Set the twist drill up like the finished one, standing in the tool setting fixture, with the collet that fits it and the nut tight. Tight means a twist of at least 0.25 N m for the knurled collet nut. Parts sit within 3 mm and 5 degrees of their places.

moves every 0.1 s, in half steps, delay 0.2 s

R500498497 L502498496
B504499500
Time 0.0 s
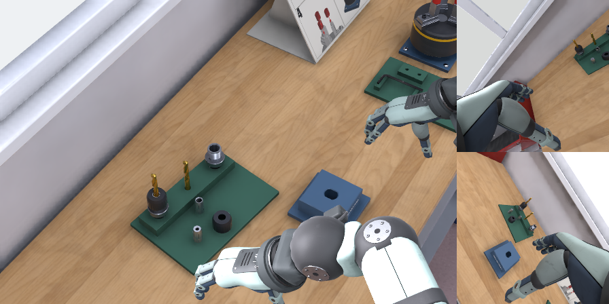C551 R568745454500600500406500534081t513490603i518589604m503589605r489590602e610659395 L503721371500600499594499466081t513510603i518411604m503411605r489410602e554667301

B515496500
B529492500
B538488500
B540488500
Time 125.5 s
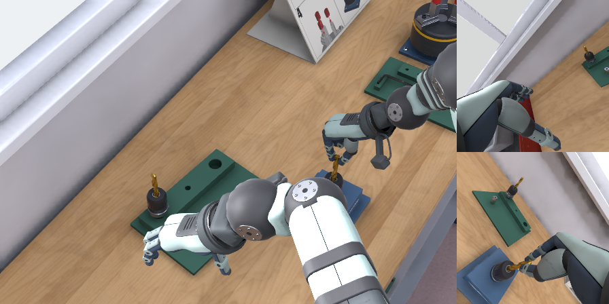C551 R545768466497600501413497550001t513529605i513546606m506537553r491536547e573667417 L485721384501600499594499466081t513510603i518411604m503411605r489410602e536667313

R500502497
R502504499
R503504498
R503502498
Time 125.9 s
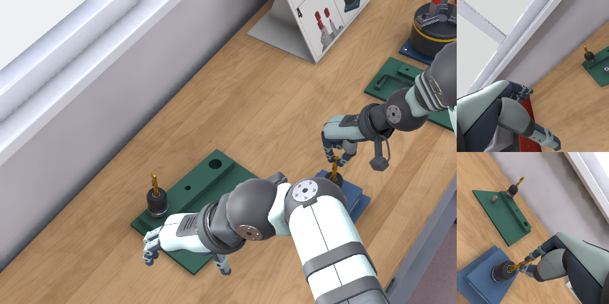C551 R545769466497600501413497550001t513529605i513546606m506537553r491536547e573668417 L485721384501600499594499466081t513510603i518411604m503411605r489410602e536667313

R500502497
R500502497
R500498497
hold
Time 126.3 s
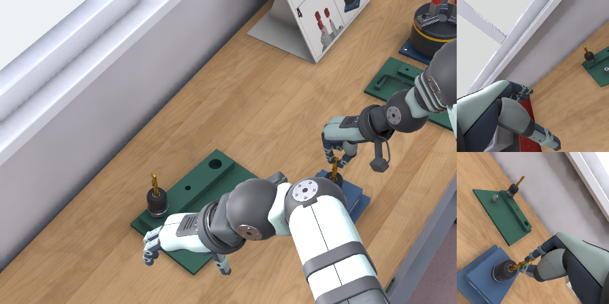C551 R545770466497600501413497549000t513529605i513546606m506537553r491536547e573668418 L485721384500600499594499466081t513510603i518411604m503411605r489410602e536667313

R502498499
hold
hold
hold
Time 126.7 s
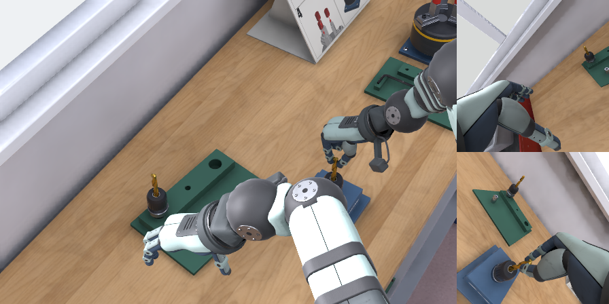C551 R545770466497600501413497550000t513529605i513546606m506537553r491536547e573668418 L485721384501600499594499466081t513510603i518411604m503411605r489410602e536667313

Rt500509497i501491497
Rt500504499i501496499
Rt500499500i500501500
hold
hold
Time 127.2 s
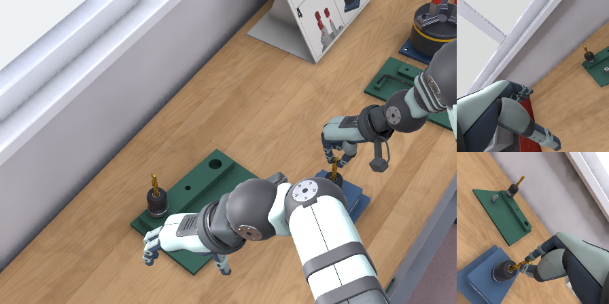C551 R545770466497600501413497550001t513529605i513547606m506537553r491536547e573668418 L485721384501600499594499466081t513510603i518411604m503411605r489410602e536667313

Rt501499500i500501500
Rt500498500i499502500
Rt500494499i499506499m500500501r500499501
Rt500492500i499509499m500499504r500499504
Rt500491500i500511499r500499504
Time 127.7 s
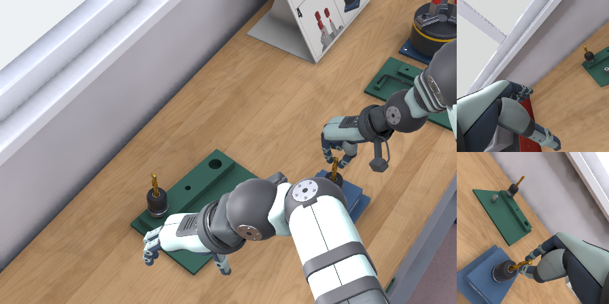C551 R545770466497600501413497550004t513526605i513549606m506537553r491536547e573668418 L485721384501600499594499466081t513510603i518411604m503411605r489410602e536667313

Rt500490500i500511500m500499506r500499505
Rt500490500i500510500r501499504
Rt500489500i500510500m500500504r501499504
Rt500491500i500509500
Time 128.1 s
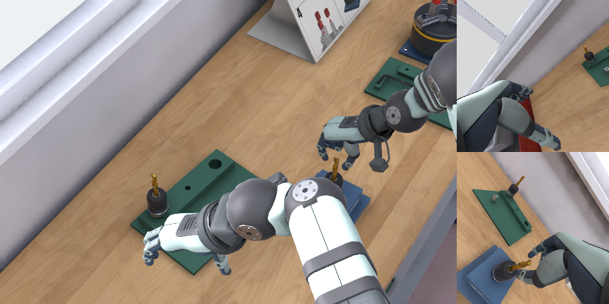C551 R545770466497600501413497550019t513517605i513560605m506536558r491535552e573668418 L485721384501600499594499466081t513510603i518411604m503411605r489410602e536667313

Rt500495500m500501502
Rt500499500
Rt500501500
hold
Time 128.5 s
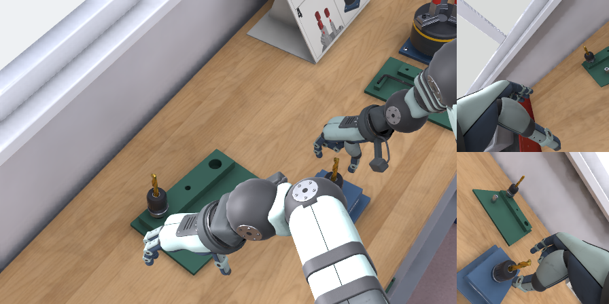C551 R545770466497600501413497550035t513506605i513571606m506536562r492534555e573668418 L485721384501600499594499466081t513510603i518411604m503411605r489410602e536667313

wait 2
R503498498498498501500
R504498499497494502500
R504500502492492503500
R504500502490490503500
R502500503488488504500
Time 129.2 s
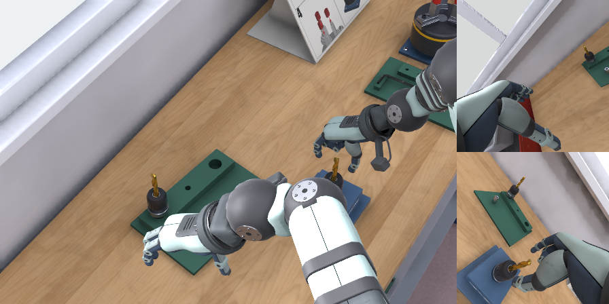C551 R545770466496600500412497548035t513507605i513572606m506537562r492534555e574668420 L485721384501600499594499466081t513510603i518411604m503411605r489410602e536667313

R502498503488486504500
R501500502488484504500
R501500502485482504500
R501502502485480504500
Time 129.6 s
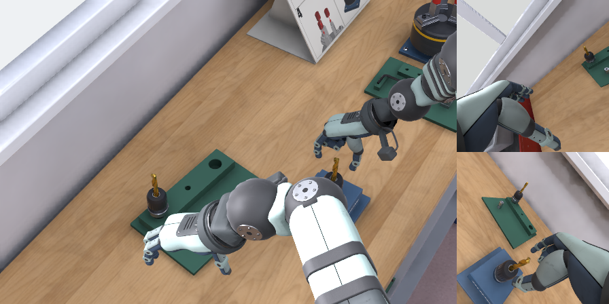C551 R545770467494599491409498540035t513507605i513572606m506537562r492534555e578670426 L485721384500600499594499466081t513510603i518411604m503411605r489410602e536667313

R502502503485478504500
R503502500485476504500
R503504500485476504500
R500506500485476504500
